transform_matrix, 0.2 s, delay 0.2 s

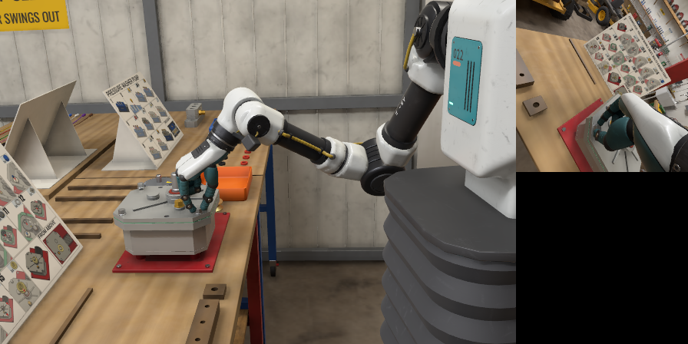R 454 -343 1019, 4 -16 -99, 97 23 0, 0, tips 16 36 124, 16 58 125, 6 44 66, -10 41 58, -21 40 52. Base. Camera 414 702 1442, -8 -94 -32, -99 10 -4
matrix: -0.229 0.973 0.039 0.454 0.959 0.233 -0.164 -0.343 -0.169 0.000 -0.986 1.019; gripper: 0.000; thumb: 0.016 0.036 0.124; index: 0.016 0.058 0.125; middle: 0.006 0.044 0.066; ring: -0.010 0.041 0.058; little: -0.021 0.040 0.052
base: 0.000 0.000 0.000

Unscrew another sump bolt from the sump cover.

matrix: -0.838 0.477 0.264 0.452 0.455 0.879 -0.143 -0.343 -0.300 0.001 -0.954 1.019; thumb: 0.016 0.051 0.119; index: 0.019 0.041 0.119; middle: 0.007 0.045 0.062; ring: -0.010 0.042 0.056; little: -0.022 0.042 0.051
